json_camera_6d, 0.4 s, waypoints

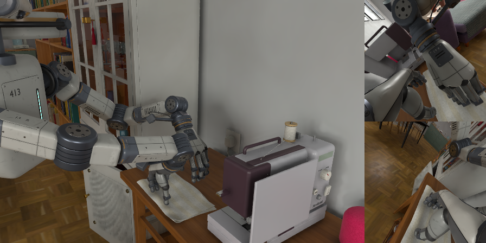R -68 222 906, 2 94 35, -52 -29 81, 65, tips 15 7 124, 21 86 126, 4 87 126, -13 87 122, -27 88 109. L 20 161 935, 0 95 31, -50 -27 82, 66, tips 15 -6 124, 21 -87 125, 4 -87 125, -13 -88 122, -27 -88 109. Camera 512, 0 -95 -32
{"right": {"position": [-0.068, 0.222, 0.906], "rotation": [-0.857, 0.195, -0.477, -0.516, -0.292, 0.806], "gripper": 0.065, "thumb": [0.015, 0.007, 0.124], "index": [0.021, 0.086, 0.126], "middle": [0.004, 0.087, 0.126], "ring": [-0.013, 0.087, 0.122], "little": [-0.027, 0.088, 0.109]}, "left": {"position": [0.020, 0.161, 0.935], "rotation": [-0.865, 0.152, -0.478, -0.501, -0.269, 0.823], "gripper": 0.066, "thumb": [0.015, -0.006, 0.124], "index": [0.021, -0.087, 0.125], "middle": [0.004, -0.087, 0.125], "ring": [-0.013, -0.088, 0.122], "little": [-0.027, -0.088, 0.109]}}

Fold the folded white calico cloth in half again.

{"right": {"position": [-0.068, 0.227, 0.907], "rotation": [-0.857, 0.194, -0.478, -0.515, -0.291, 0.806], "gripper": 0.061, "thumb": [0.015, 0.010, 0.124], "index": [0.021, 0.083, 0.126], "middle": [0.004, 0.084, 0.126], "ring": [-0.013, 0.084, 0.122], "little": [-0.027, 0.088, 0.109]}, "left": {"position": [0.020, 0.162, 0.935], "rotation": [-0.865, 0.152, -0.478, -0.501, -0.268, 0.823], "gripper": 0.067, "thumb": [0.015, -0.006, 0.124], "index": [0.021, -0.087, 0.125], "middle": [0.004, -0.087, 0.125], "ring": [-0.013, -0.088, 0.122], "little": [-0.027, -0.090, 0.109]}}
